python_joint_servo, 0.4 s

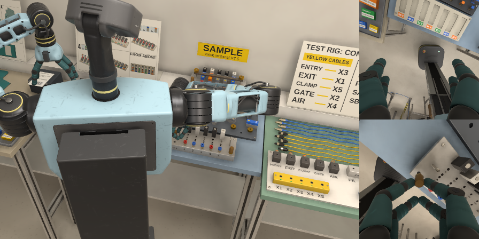R joints 56 69 -81 133 -115 82 -49, 328 -223 79, 0 0 -100, 41 -91 0, 12, tips 18 -14 131, 19 15 131, -19 6 128, -19 -8 129. L joints 104 60 -78 124 -70 106 -23, 362 204 341, 0 0 -100, 0 -100 0, 112, tips 19 66 131, 19 -66 131, -19 -66 131, -19 66 131. Torso joints 797. Base. Camera -620 -89 992, 75 -11 -66, -11 -99 4
right.servo_j([0.969, 1.204, -1.412, 2.319, -2.004, 1.424, -0.862])
right.gripper.move(0.012)
right.move_thumb(0.018, -0.014, 0.131)
right.move_index(0.019, 0.015, 0.131)
right.move_middle(-0.019, 0.006, 0.128)
right.move_ring(-0.019, -0.008, 0.129)
left.servo_j([1.817, 1.054, -1.353, 2.166, -1.219, 1.853, -0.395])
left.gripper.move(0.112)
left.move_thumb(0.019, 0.066, 0.131)
left.move_index(0.019, -0.066, 0.131)
left.move_middle(-0.019, -0.066, 0.131)
left.move_ring(-0.019, 0.066, 0.131)
torso.move(0.797)
base.move(0.000, 0.000, 0.000)

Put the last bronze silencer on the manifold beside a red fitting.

right.servo_j([0.934, 1.190, -1.436, 2.286, -2.051, 1.381, -0.869])
right.gripper.move(0.000)
right.move_thumb(0.018, -0.009, 0.129)
right.move_index(0.019, 0.006, 0.128)
right.move_middle(-0.019, 0.005, 0.128)
right.move_ring(-0.019, -0.007, 0.128)
left.servo_j([1.817, 1.055, -1.353, 2.167, -1.218, 1.852, -0.396])
